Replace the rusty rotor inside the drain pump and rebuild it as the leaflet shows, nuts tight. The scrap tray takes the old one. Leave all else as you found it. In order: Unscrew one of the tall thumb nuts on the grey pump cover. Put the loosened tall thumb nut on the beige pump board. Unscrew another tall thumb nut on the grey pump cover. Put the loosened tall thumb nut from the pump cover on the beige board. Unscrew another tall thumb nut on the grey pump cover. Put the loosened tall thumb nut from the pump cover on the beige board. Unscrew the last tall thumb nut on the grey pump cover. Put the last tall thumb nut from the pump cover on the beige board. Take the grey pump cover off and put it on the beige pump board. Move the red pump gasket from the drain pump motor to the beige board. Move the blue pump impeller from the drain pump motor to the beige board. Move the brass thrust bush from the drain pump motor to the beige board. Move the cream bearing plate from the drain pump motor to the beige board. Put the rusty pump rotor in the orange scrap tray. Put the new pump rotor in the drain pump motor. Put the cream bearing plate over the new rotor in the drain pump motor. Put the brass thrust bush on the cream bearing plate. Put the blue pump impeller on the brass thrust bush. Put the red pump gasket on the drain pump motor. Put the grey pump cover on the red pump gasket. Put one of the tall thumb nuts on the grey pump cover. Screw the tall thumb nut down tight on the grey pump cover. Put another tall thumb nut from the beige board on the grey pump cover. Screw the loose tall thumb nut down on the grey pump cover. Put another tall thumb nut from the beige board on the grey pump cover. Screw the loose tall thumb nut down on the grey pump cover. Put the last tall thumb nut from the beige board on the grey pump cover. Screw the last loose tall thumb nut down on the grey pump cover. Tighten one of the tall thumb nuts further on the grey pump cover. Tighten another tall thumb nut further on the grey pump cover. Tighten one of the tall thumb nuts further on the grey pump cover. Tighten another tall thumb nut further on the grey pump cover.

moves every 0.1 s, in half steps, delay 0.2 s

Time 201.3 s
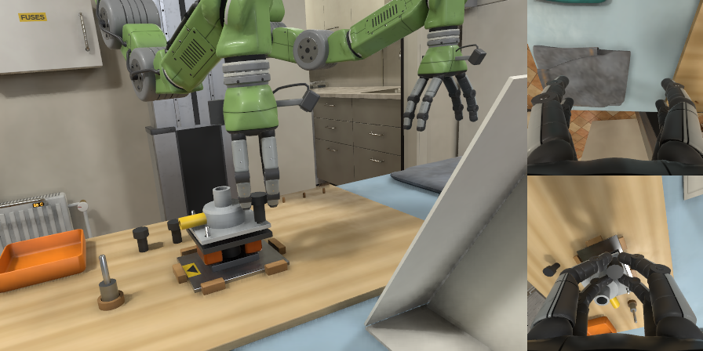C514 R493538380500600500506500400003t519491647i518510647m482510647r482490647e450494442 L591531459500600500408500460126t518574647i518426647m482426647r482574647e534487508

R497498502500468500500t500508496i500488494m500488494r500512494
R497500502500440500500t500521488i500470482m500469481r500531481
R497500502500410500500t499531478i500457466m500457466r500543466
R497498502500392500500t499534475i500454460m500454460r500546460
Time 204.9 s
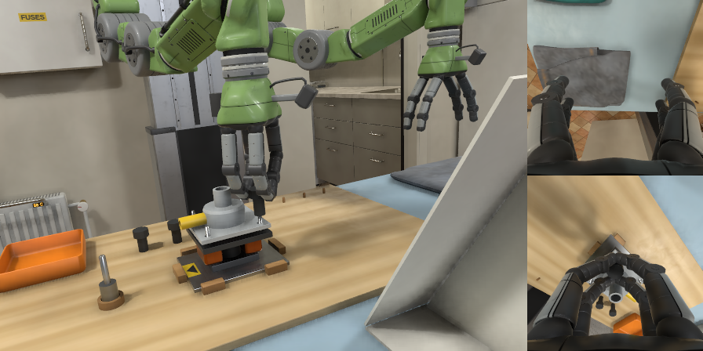C514 R493535380500600501465501406000t519497645i518506646m482504645r482495646e449482444 L591531459500600500408500460126t518574647i518426647m482426647r482574647e534487508

R498474501500550500500
R497478500500564500500t499526483i500462473m500464473r500537473
R498488501500548500500t499529480i500459468m500460468r500541468
Rt499531477i500456463m500457464r500544463
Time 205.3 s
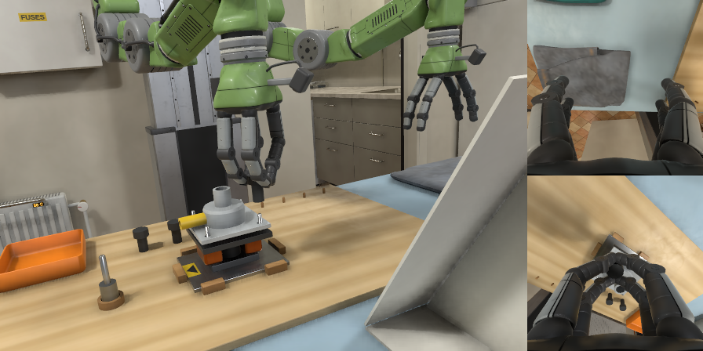C514 R493530380500600501440501420000t519496645i518506646m482504646r482495646e450481443 L591531459500600500408500460126t518574647i518426647m482426647r482574647e534487508

R497498502i500455462m500457463
R497498502500500500500t500526482i500461471m500462472r500539471
R497498502t500523486i500466477m500467478r500534477
R496484505500506500500t500518490i500472484m500474484r500528484
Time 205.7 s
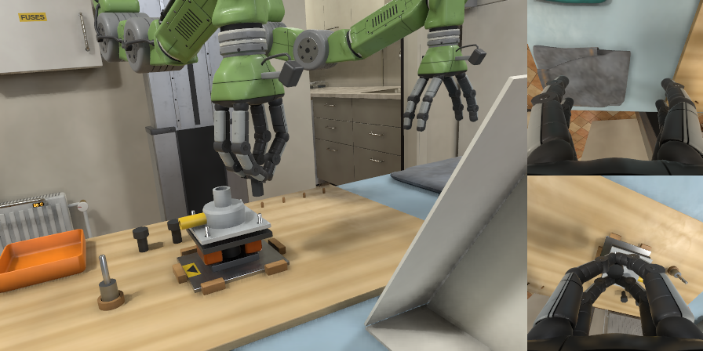C514 R493529380500600501429501430000t518497645i518506646m482504645r482495646e450481443 L591531459500600500408500460126t518574647i518426647m482426647r482574647e534487508

R493468510500514500500t500514493i500477488m500478488r500522488
R480470524500536500500t500512494i500481490m500482490r500519490
R467482540500564500500i500481490m500482491r500519490
R456492556500586500500e470522544
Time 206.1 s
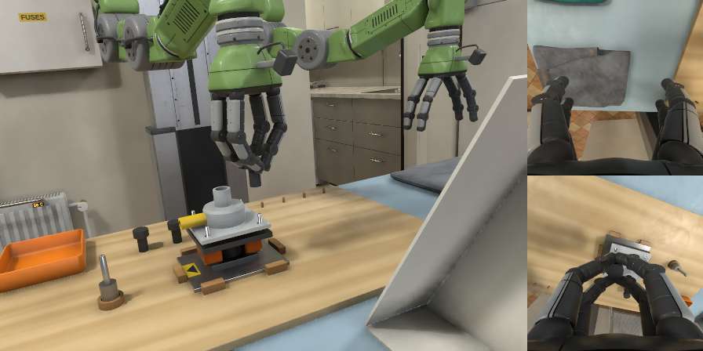C514 R490524384500600500416500446000t519496646i518506646m482505646r482495646e448481445 L591531459500600500408500460126t518574647i518426647m482426647r482574647e534487508

R452496564500598500500
R450504568501604502500t500511494i500482491m500483491r500518491
R450514568503606500500t500510495i500483492m500484492r500517492
R452534564503604500500i500484492m500485492r500516492
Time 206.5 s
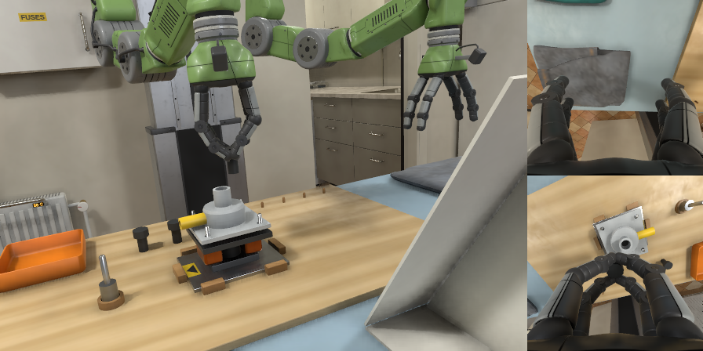C514 R481524396501600499400501508000t519496646i518506646m482505646r482495646e440487457 L590530459500600500408500460126t518574647i518426647m482426647r482574647e534486509

R449560563504604502500i500484493m500485493r500516493
R453572558504596502500t499510496i500485493r500515493
R460572551501582502500t499509496m500486493
R472570537501558502500
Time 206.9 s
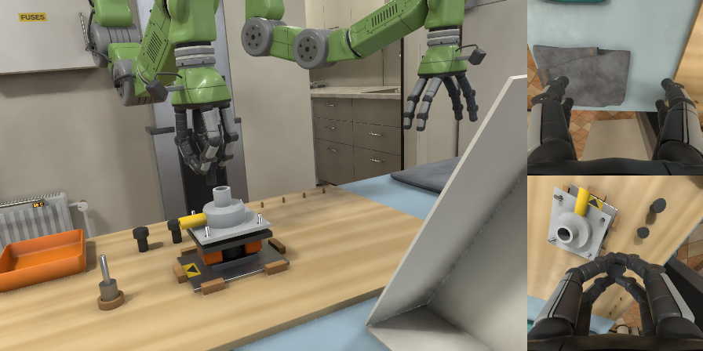C514 R471535409501600499434501575000t519495646i518506647m482505646r482494647e431500469 L591531459500600500408500460126t518574647i518426647m482426647r482574647e534486508

R483566522501532502500
R493554510501514502500t500508496i500487494m500488494r500513494
R496542505t500506497i500489495m500490495r500510495
R497532502
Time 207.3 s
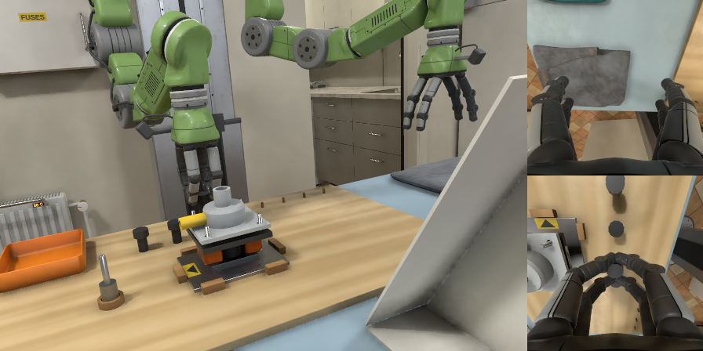C514 R467550415499600500459500591000t519495646i518506647m482505647r482494647e427510476 L590531459500600500408500460126t518574647i518426647m482426647r482574647e534486508

R498522501499500498500
R498516501m500490496
R497514502
R498514501
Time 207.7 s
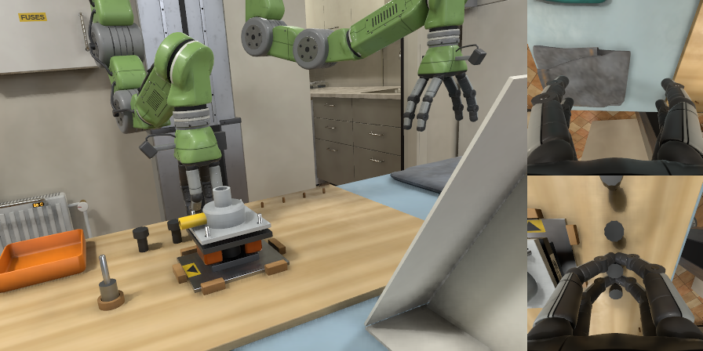C514 R467555415500600500459500591000t519495647i518506647m482505646r482494647e426512477 L591531459500600500408500460126t518574647i518426647m482426647r482574647e534486508

R498514501
R498514501
R498514501
R498508501t500505498i500492497m500492497r500508497
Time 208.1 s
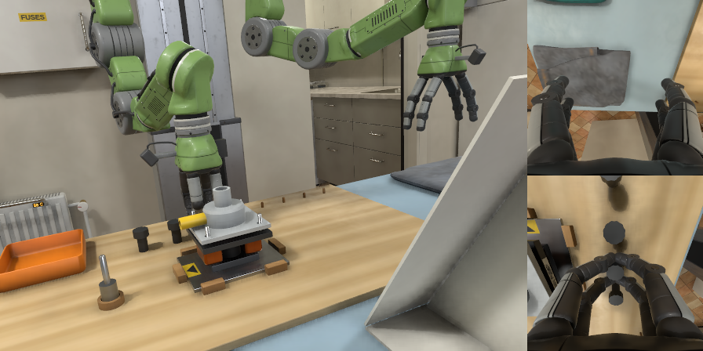C514 R467558415500600500459500591000t519495647i518506647m482506647r482494647e426513477 L591531459500600500408500460126t518574647i518426647m482426647r482574647e534486508

Rt500506497i500490496m500491496r500510496
Rt500507497i500489495m500489495r500511495
Rt500508496i500487494m500488494r500513494
Rt500509496m500487494
Rt500505497i500491495m500491495r500509495
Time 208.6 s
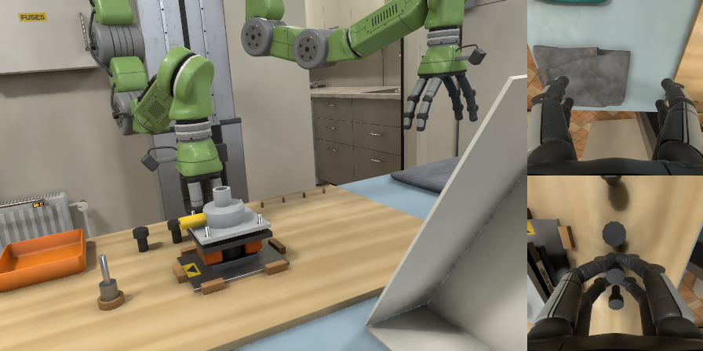C514 R467559415500600500459500591000t519495646i518506647m482505647r482494647e426513478 L591530459500600500408500460126t518574647i518426647m482426647r482574647e534486508

Rt500496499i500501498m500502498r500499498
Rt500489500i500509500m500510500r500490500
Rt500489500i500511500m500511500r500489500
Rt500492501m500509501
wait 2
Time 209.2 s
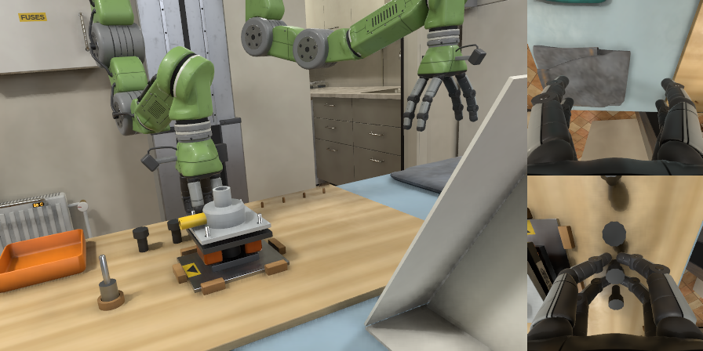C514 R467559415500600500459500591013t519485646i518514646m482514646r482486646e426513478 L591531459500600500408500460126t518574647i518426647m482426647r482574647e534486508

hold
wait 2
R498496501
R498492501
R498484501
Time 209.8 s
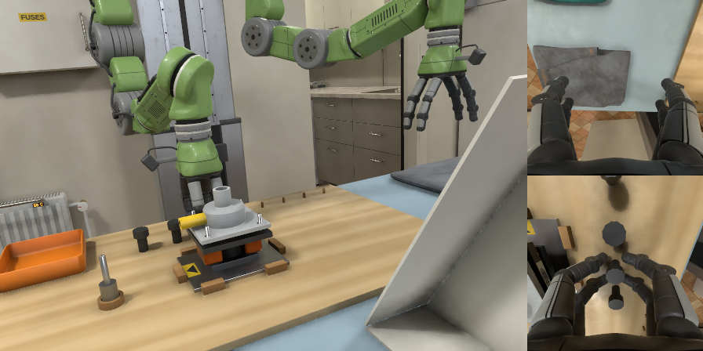C514 R467559415500600500459500591018t519483647i518517646m482517646r482483646e426513478 L591531459500600500408500460126t518574647i518426647m482426647r482574647e534486508

R498476501
R498468501
R498462501
R505456489
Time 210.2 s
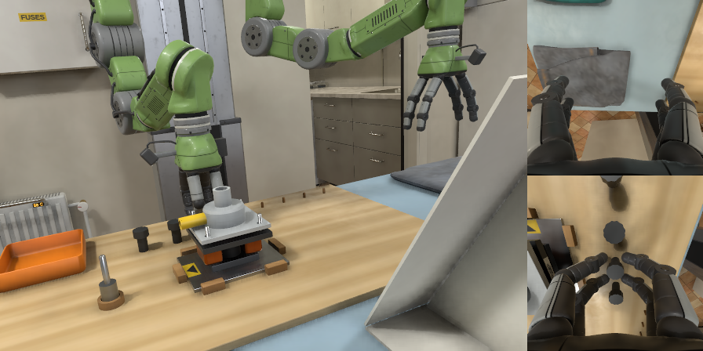C514 R467555415500600500459500591018t519483647i518517646m482517646r482483646e426512477 L591531459500600500408500460126t518574647i518426647m482426647r482574647e534486508

R511450475
R518438453
R525428435
R529428428
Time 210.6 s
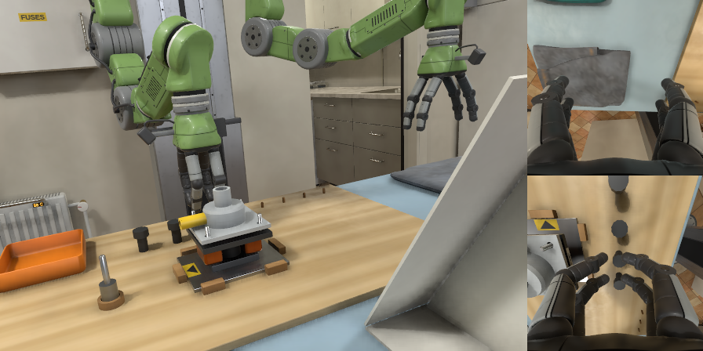C514 R469545411500600500459500591018t519483647i518517646m482517646r482483646e431507470 L590530459500600500408500460126t518574647i518426647m482426647r482574647e534486508

R529438430
R525460435
R523482442
R519498454
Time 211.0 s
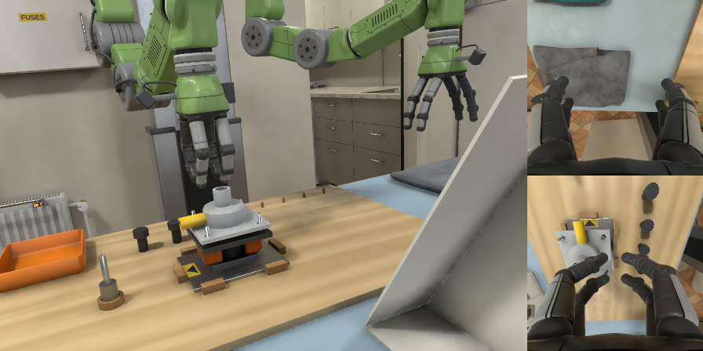C514 R476531395500600500459500591018t519483647i518517646m482517646r482483646e439496455 L591531459500600500408500460126t518574647i518426647m482426647r482574647e534486508

R514504468
R507504485
R500502497
hold
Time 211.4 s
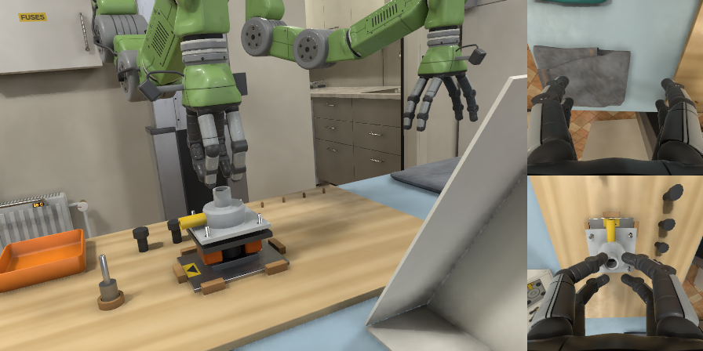C514 R480531385500600501459499591018t519483647i518517646m482517646r482483646e443494448 L591531459500600500408500460126t518574647i518426647m482426647r482574647e534486509

hold
Rt500498500i500502500m500502500r500498500
R497500502t500493500i500507500m500508500r500493500
R497500502t500487500i500513500m500513500r500487500
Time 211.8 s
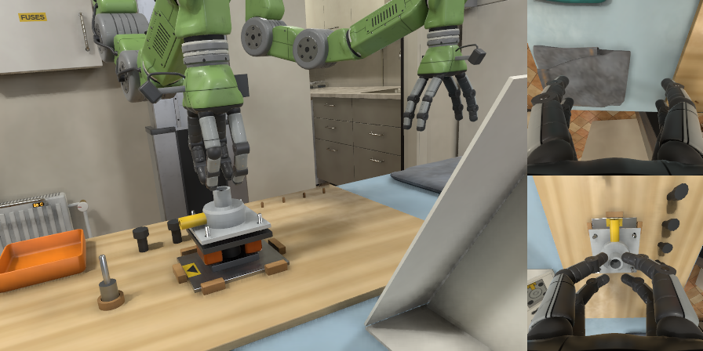C514 R480531385500600500459500591018t519483647i518517646m482517646r482483646e443494448 L590530459500600500408500460126t518574647i518426647m482426647r482574647e534486509

R497502502t500484500i500517500m500517500r500483500
R497512502t500483500i500518500m500518500r500482500
R497524502
R497532502m500508500
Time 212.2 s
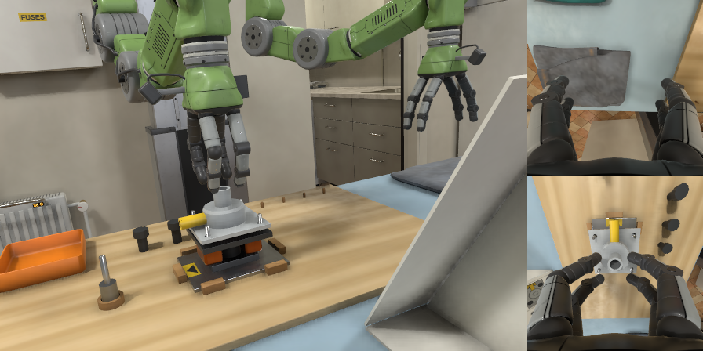C514 R480532385500600500459500591047t519468647i518531646m482530647r482469646e443495448 L591531459500600500408500460126t518574647i518426647m482426647r482574647e534486509

R498532501
R498530501
R498524501
R497518502
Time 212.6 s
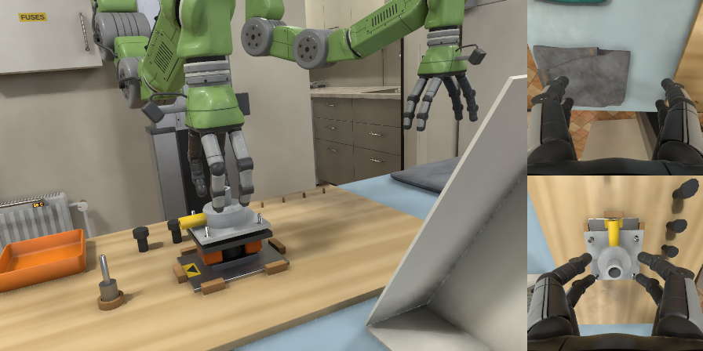C514 R480539385500600500459500591065t519460647i518540646m482541647r482460646e442498449 L591531459500600500408500460126t518574647i518426647m482426647r482574647e534486509

R497512502
R497510502
R498506501
R498502501
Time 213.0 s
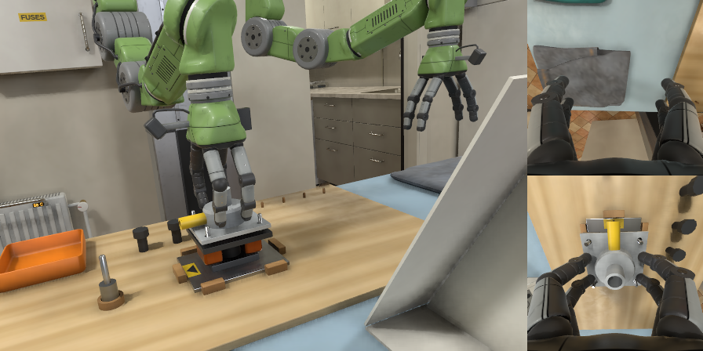C514 R480543385500600500459500591065t519460647i518540646m482541647r482460646e442499450 L591531459500600500408500460126t518574647i518426647m482426647r482574647e534486509

hold
hold
Rt500503500i500497500m500497500r500503500
Rt500505500i500495500m500495500r500505500
Rt500505500
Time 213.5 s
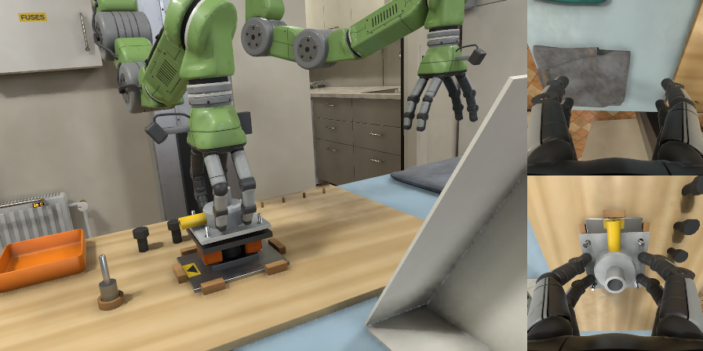C514 R480544385500600500459500591063t519461647i518539646m482540647r482461646e442499450 L591531459500600500408500460126t518574647i518426647m482426647r482574647e534486509

Rt500505500i500495500m500495500r500505500
Rt500505500i500495500m500495500r500505500
Rt500505500i500495500m500495500r500505500
Rt500506500i500495500m500495500r500505500
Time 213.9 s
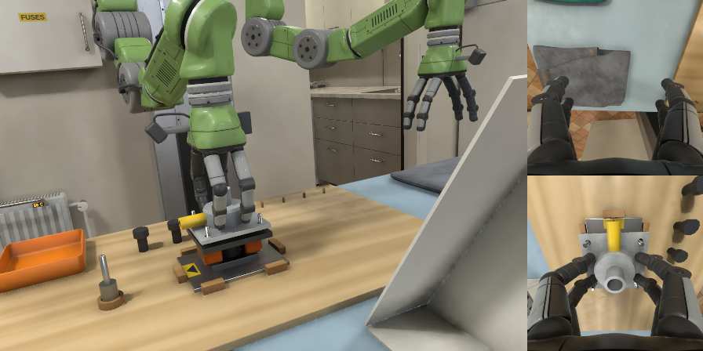C514 R480544385500600500459500591052t519466647i518534646m482535647r482466646e442499450 L591531459500600500408500460126t518574647i518426647m482426647r482574647e534486509

Rt500506500i500495500m500495500r500505500
Rt500500499i500500501m500495500r500501500
Rt500509497i500488497m500488497r500511497
Rt500518495i500475493m500476493r500524493
Rt500525491i500466487m500467487r500534487
Ri500468488
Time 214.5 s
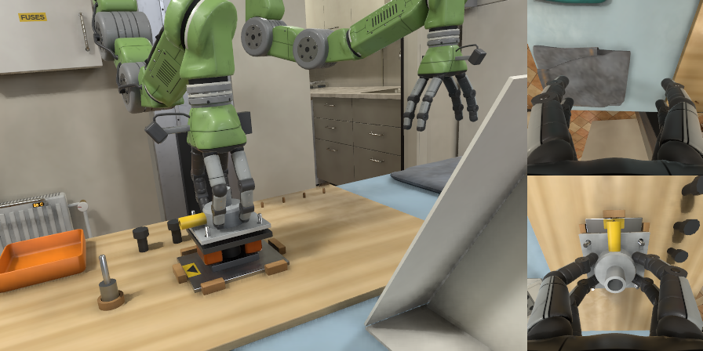C514 R480544385500600500459500591044t519470646i518530646m482530647r482470646e442499450 L591531459500600500408500460126t518574647i518426647m482426647r482574647e534486509

Rt499523492r500532488
Ri500468488m500468488
Rr500531489
R497494502
R497492502
R497488502
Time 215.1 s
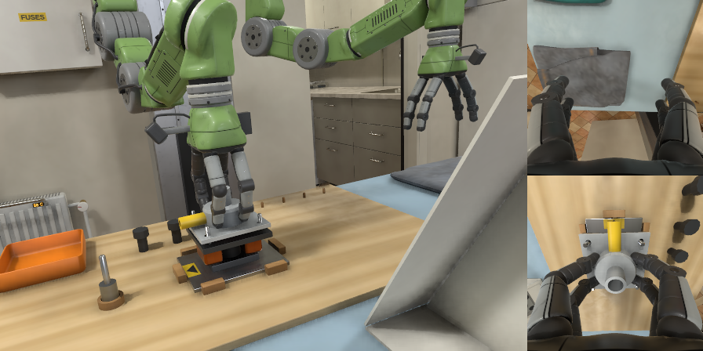C514 R480544385500600500459500591041t519472646i518529646m482529646r482471646e441499450 L591531459500600500408500460126t518574647i518426647m482426647r482574647e534486509

R498484504
R498480504
R497474502
R497468502
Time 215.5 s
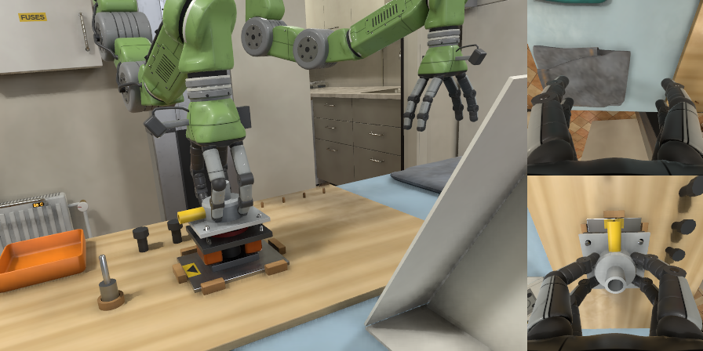C514 R480541385500600500459500591041t519472646i518529646m482529646r482471646e442499450 L591531459500600500408500460126t518574647i518426647m482426647r482574647e534486509

R502466503
R520474511
R542486522
R566494531
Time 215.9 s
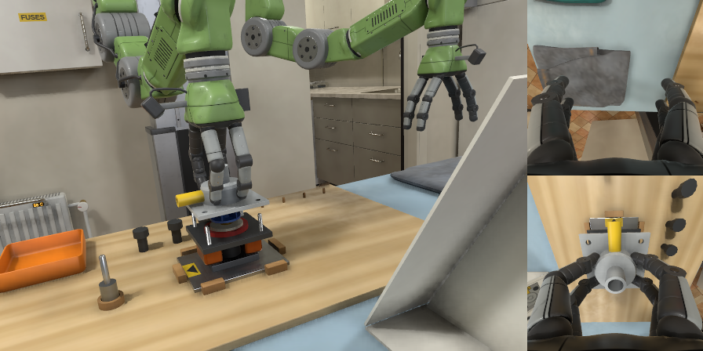C514 R482535386500600500459500591041t519472646i518529646m482529646r482471646e443496449 L590530459500600500408500460126t518574647i518426647m482426647r482574647e534486509

R585498540
R592510547
R592524547
R575546540
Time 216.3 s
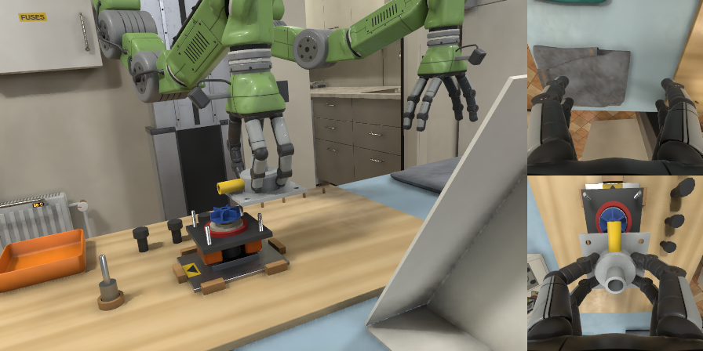C514 R499536394499600500459500591041t519472646i518529646m482529646r482471646e452495451 L591531459500600500408500460126t518574647i518426647m482426647r482574647e534486508

R555562529
R539566521
R529558516
R519546513
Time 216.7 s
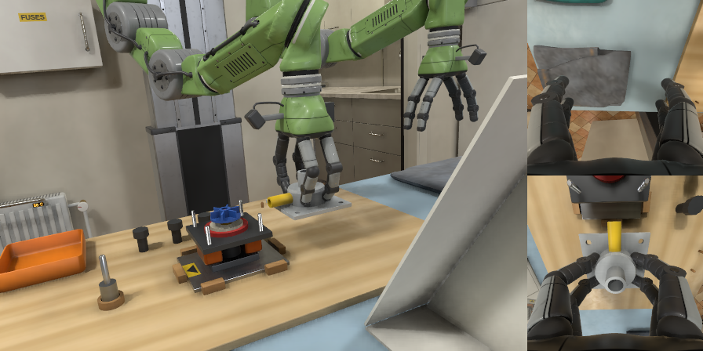C514 R514548401499600500459499591041t519472646i518529646m482529646r482472646e458495453 L591531459500600500408500460126t518574647i518426647m482426647r482574647e534486509

R513534508
R506526505
R501518502
R496514501
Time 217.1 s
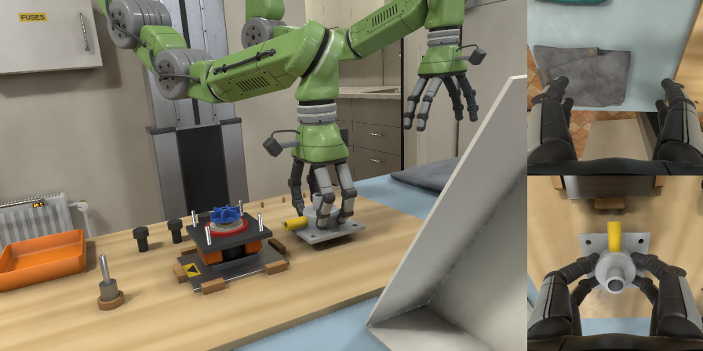C514 R518557403499600500459500591041t519472646i518529646m482529646r482472646e460495454 L591531459500600500408500460126t518574647i518426647m482426647r482574647e534486509

R496510501
hold
R497500502
hold
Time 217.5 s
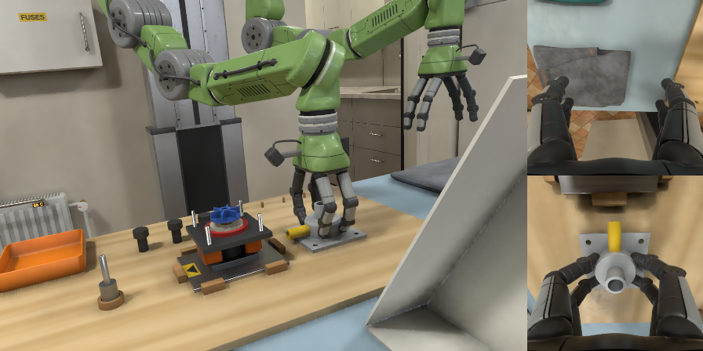C514 R518559403500600500459500591041t519472646i518529646m482529646r482472646e460495454 L591531459500600500408500460126t518574647i518426647m482426647r482574647e534486509

hold
R498500501t499517495i501475492m501475492r501524493
Rt500506499i500491498m500491498r500508498
Rt500499500i500501500m500501500r500499500
Rt500499500m500501500r500499500
Rt500498500i500501500m500501500r500499500
Rt500498500i500502500m500502500r500498500
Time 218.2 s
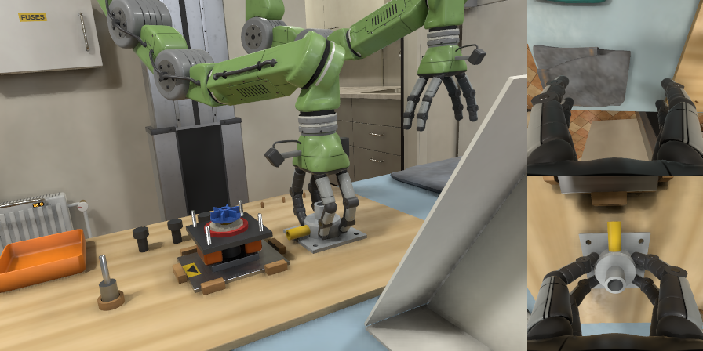C514 R518559403500600500459500591046t519470646i518531646m482531646r482469646e460495454 L591531459500600500408500460126t518574647i518426647m482426647r482574647e534486508

Rt500494500i500505500m500505500r500495500
Rt499489500i500511500m500511500r500489500
R496498501t499491500m500509500r500491500
Ri500505500m500506500
Rt500499500m500501500
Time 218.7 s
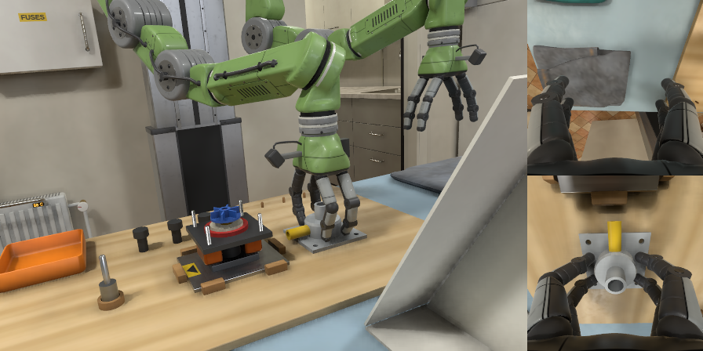C514 R518560403500600500459500591064t519460646i518540646m482540646r482461646e460495454 L591531459500600500408500460126t518574647i518426647m482426647r482574647e534486509

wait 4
R498496501
R498492501
R498484501
R497478502
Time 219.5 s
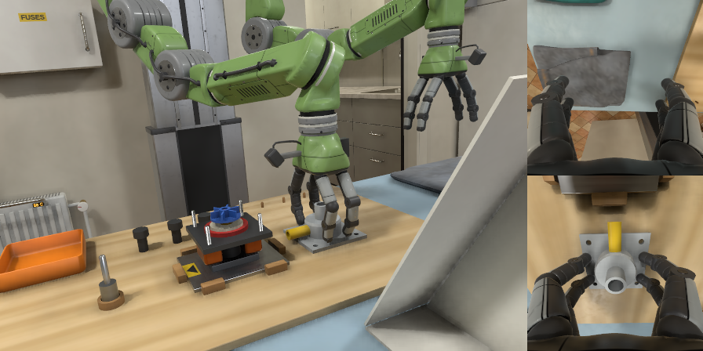C514 R518559403500600500459500591066t519459646i518541646m482541646r482459646e460495454 L591531459500600500408500460126t518574647i518426647m482426647r482574647e534486509

R496472501
R496470501
R497478500
R497490502
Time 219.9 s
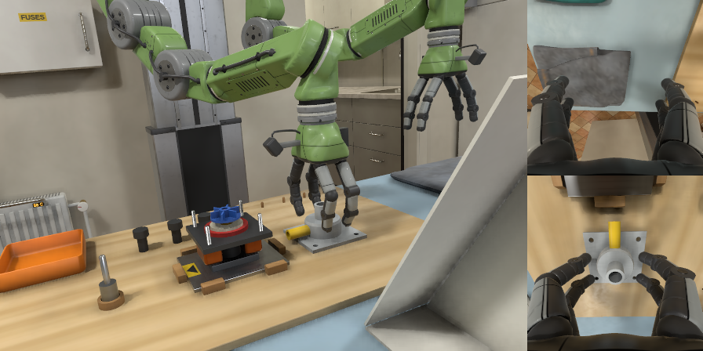C514 R517553403500600500459500591066t519459646i518541646m482541646r482459646e459495454 L591531459500600500408500460126t518574647i518426647m482426647r482574647e534486509

hold
hold
R498500501
Rt500495502i500505502m500505502r500495502
Rt500484503i500515503m500516503r500484503
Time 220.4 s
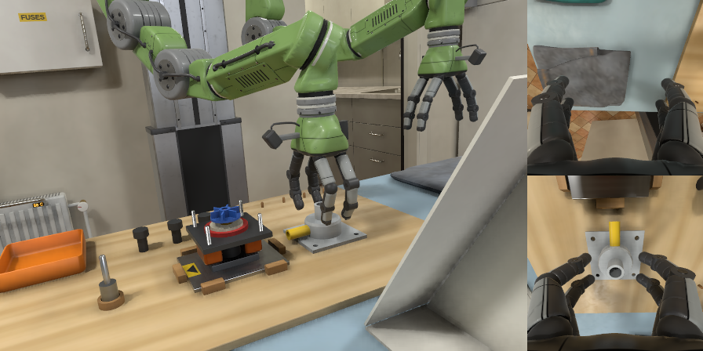C514 R517552403500600500459500591066t519459646i518541646m482541646r482459646e460495454 L591531459500600500408500460126t518574647i518426647m482426647r482574647e534486509

Rt500475502i500526502m500526502r500474502
Rt500477500i500527499m500527499r500473499
Rt500481497i500519497m500519497
hold
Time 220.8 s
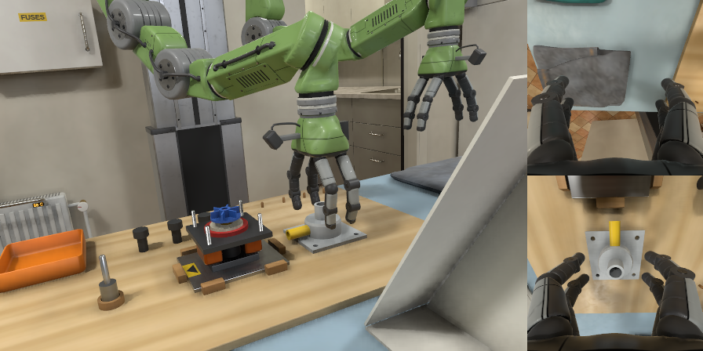C514 R518553403500600500459500591106t519439649i518561649m482560649r482440649e460495454 L591531459500600500408500460126t518574647i518426647m482426647r482574647e534486509

Rr500497499
Rt500499499
R496494501t500506500i500497500m500497500r500502500
R496478501t500512500i500492500m500492500r500508500
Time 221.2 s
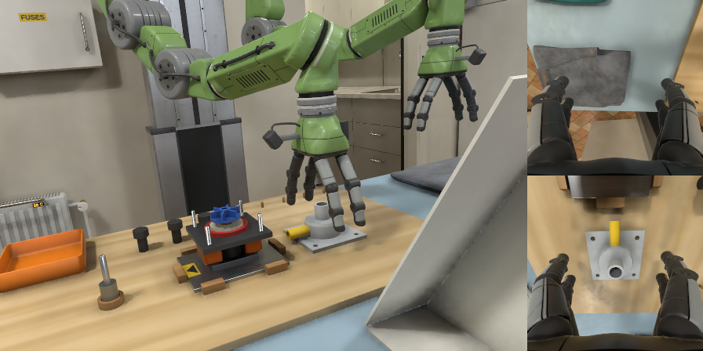C514 R518553403500600500459500591126t519425647i518574647m482574647r482427647e460495454 L591531459500600500408500460126t518574647i518426647m482426647r482574647e534486509

R489458498t500513500i500488500m500488500r500511500
R466440487t500510500i500489500m500489500r500510500
R440436474t500507500i500489500m500489500r500510499
R413450461t500505500i500489500m500489500r500510500
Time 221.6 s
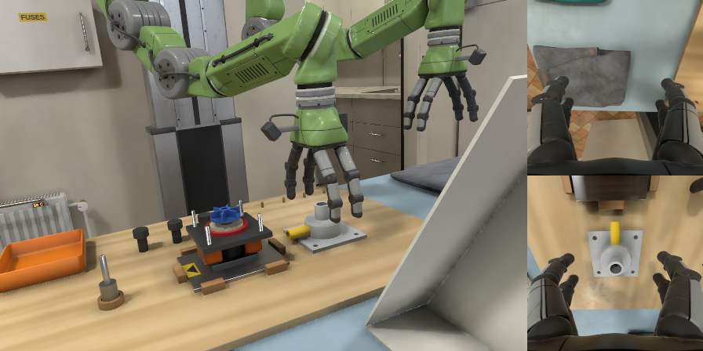C514 R516546402500600500459500591110t519438647i518564647m482564647r482436647e458495453 L591531459500600500408500460126t518574647i518426647m482426647r482574647e534486509

R399470454t500504500i500489500m500489500r500510500
R399486454t500505500i500489500m500489500r500511500
R408496457t500506500i500489497m500489497r500511499
R421502465t500508499i500489492m500489492r500511494
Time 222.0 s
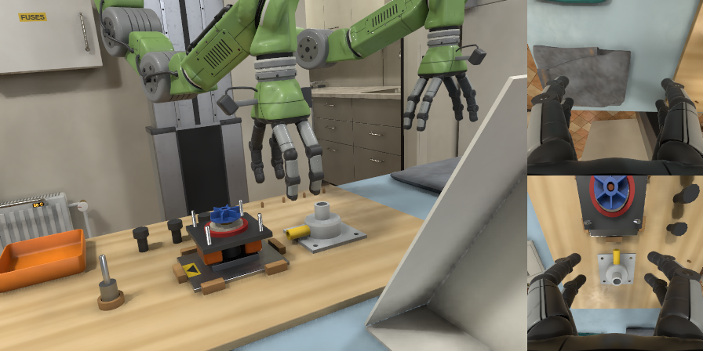C514 R498537393501600499459501591091t519445647i518551647m482551647r482447647e449496451 L590530459500600500408500460126t518574647i518426647m482426647r482574647e534486509

R438504475t500508500i500495496m500495496r500506496
R457510484t500508497i500496495m500497495r500505494
R474516491t500509494i500499498m500499498r500502496
R488512496t500502501i500492497m500492497r500507498
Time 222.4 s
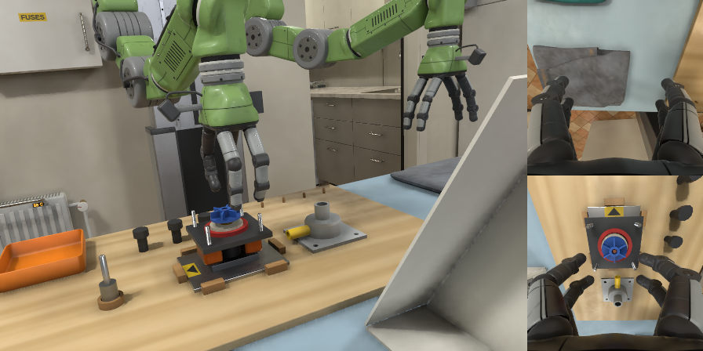C514 R482538386500600500459500591070t519454646i518540641m482540641r482460643e443497449 L591531459500600500408500460126t518574647i518426647m482426647r482574647e534486509

Rt500512501i500482495m500481495r500519494
Rt500502497i500501500m500501500r500499500
Rt500508496i500495499m500495499r500505498
Rt500511494i500491497m500491497r500509497
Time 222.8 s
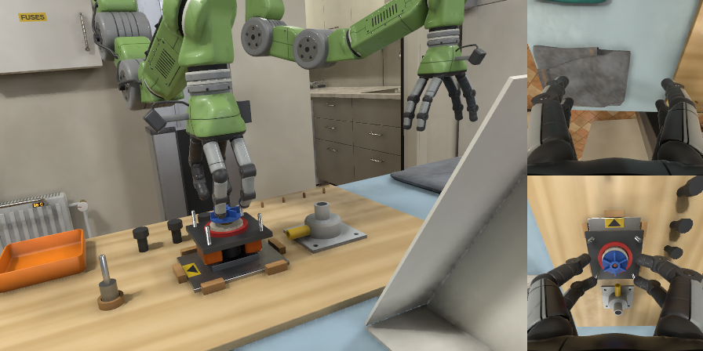C514 R480540385500600500459500591049t519464645i518529637m482528637r482471638e442498449 L591531459500600500408500460126t518574647i518426647m482426647r482574647e534486509

Rt500497498i500507501m500507501r500493501
R497500502
hold
R496502501
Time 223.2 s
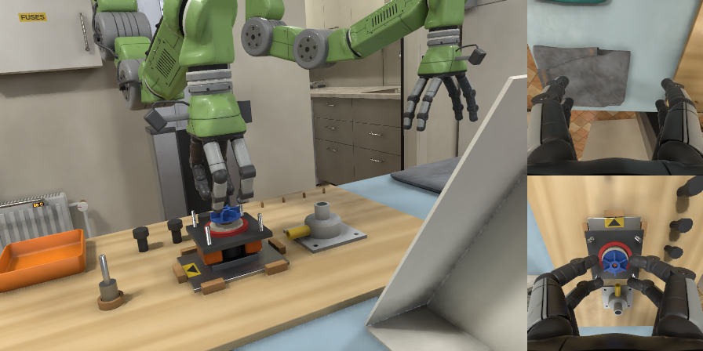C514 R480540385500600500459500591045t519468640i518529638m482529638r482471638e442498449 L591531459500600500408500460126t518574647i518426647m482426647r482574647e534486509

hold
hold
R498500501
R498502504
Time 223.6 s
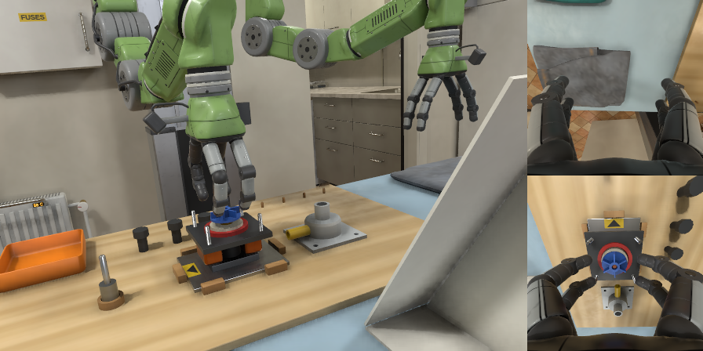C514 R480541385500600500459500591060t519462640i518538639m482538639r482462639e442498449 L591531459500600500408500460126t518574647i518426647m482426647r482574647e534486509

R498514504
R497526502
R498530501
R497528502
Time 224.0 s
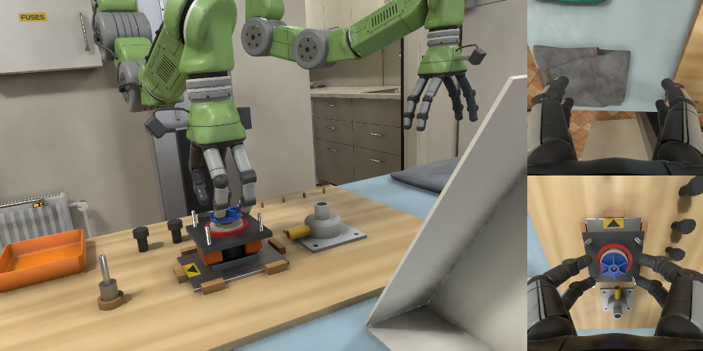C514 R480544385500600500459500591061t519462640i518538639m482538639r482462639e442499450 L591531459500600500408500460126t518574647i518426647m482426647r482574647e534486509

R497522502
R498516501
R498510501
R498506501
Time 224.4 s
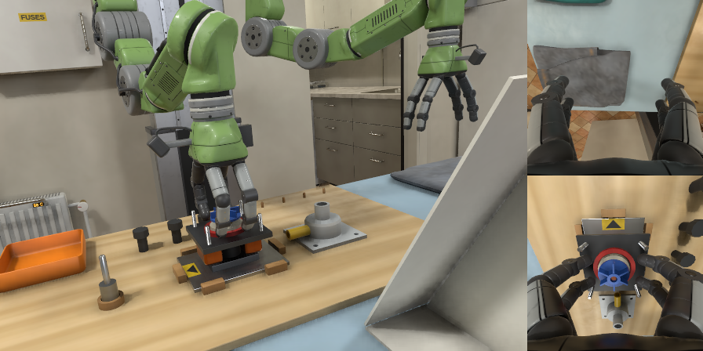C514 R480550385500600500459500591060t519462639i518538639m482538639r482462639e441501451 L591530459500600500408500460126t518574647i518426647m482426647r482574647e534486509

R497506502t500499500
hold
hold
Rt500503495i500495493m500495493r500505493
